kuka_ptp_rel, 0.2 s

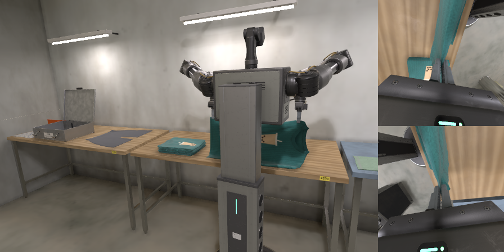R joints 108 23 -115 110 -70 21 -99, 450 -180 285, -21 -1 -98, 98 5 -21, 5. L joints 121 52 -137 111 -70 20 -125, 420 418 284, -21 -1 -98, -98 -5 21, 5. Torso joints 864. Base. Camera -1199 -413 646, 82 53 -23, 54 -84 -6

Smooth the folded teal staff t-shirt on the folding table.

R: PTP_REL {A1 0.93, A2 -0.09, A3 -0.42, A4 0.33, A5 0.45, A6 0.67, A7 0.33}
R: GRIP(6.2)
L: PTP_REL {A1 0.69, A2 -0.01, A3 0.01, A4 0.09, A5 -0.42, A6 0.52, A7 -0.05}
L: GRIP(6.4)
SET_torso({t1 -4.1})
